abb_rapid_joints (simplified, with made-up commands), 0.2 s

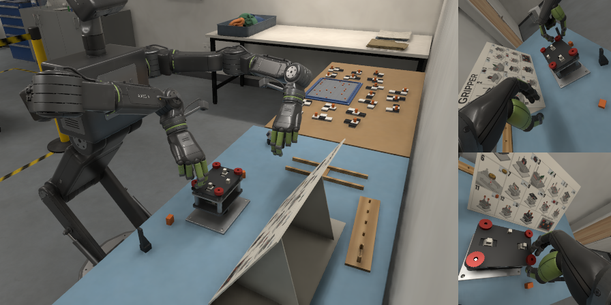R joints 113 27 -115 120 68 -85 121, 454 -110 139, 0 0 -100, 89 -45 0, 29, tips 15 25 124, 24 68 125, 6 69 126, -10 40 66, -22 40 58. L joints 92 25 -89 50 123 -74 -63, 608 122 162, 1 0 -100, -10 99 0, 29, tips 15 -25 124, 23 -69 125, 7 -70 126, -10 -40 66, -22 -39 60. Torso joints 376. Base. Camera 930 -748 673, -43 75 -50, 87 49 -2
T_ROB_R: MoveAbsJ [113.0,27.3,-115.0,119.7,67.7,-85.3,120.6], v10, fine, tool0;
T_ROB_R: g_MoveTo 29.1;
T_ROB_R: Set_thumb [14.8,24.8,124.3];
T_ROB_R: Set_index [24.2,68.5,125.2];
T_ROB_R: Set_middle [6.4,69.3,125.7];
T_ROB_R: Set_ring [-10.0,40.2,66.0];
T_ROB_R: Set_little [-21.6,39.6,58.2];
T_ROB_L: MoveAbsJ [92.2,24.9,-89.3,50.3,122.8,-73.6,-63.0], v10, fine, tool0;
T_ROB_L: g_MoveTo 29.3;
T_ROB_L: Set_thumb [15.1,-25.1,123.8];
T_ROB_L: Set_index [23.4,-68.9,125.1];
T_ROB_L: Set_middle [6.8,-69.9,125.7];
T_ROB_L: Set_ring [-9.9,-40.1,65.9];
T_ROB_L: Set_little [-21.7,-38.9,59.7];
Set_torso [375.7];
Set_base [0.0,0.0,0.0];

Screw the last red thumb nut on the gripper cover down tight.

T_ROB_R: MoveAbsJ [114.1,36.4,-117.1,124.4,60.1,-69.9,97.8], v200, fine, tool0;
T_ROB_R: g_MoveTo 29.2;
T_ROB_R: Set_thumb [14.9,25.0,124.3];
T_ROB_R: Set_index [24.2,68.3,125.2];
T_ROB_R: Set_middle [6.4,68.9,125.6];
T_ROB_R: Set_ring [-10.0,40.2,66.2];
T_ROB_R: Set_little [-21.5,39.7,59.1];
T_ROB_L: MoveAbsJ [92.2,24.9,-89.3,50.2,122.8,-73.6,-63.1], v10, fine, tool0;
T_ROB_L: g_MoveTo 29.1;
T_ROB_L: Set_thumb [15.3,-25.4,123.8];
T_ROB_L: Set_index [23.4,-68.6,125.1];
T_ROB_L: Set_middle [6.7,-70.5,125.7];
T_ROB_L: Set_ring [-9.9,-40.2,65.1];
T_ROB_L: Set_little [-21.3,-39.4,59.4];
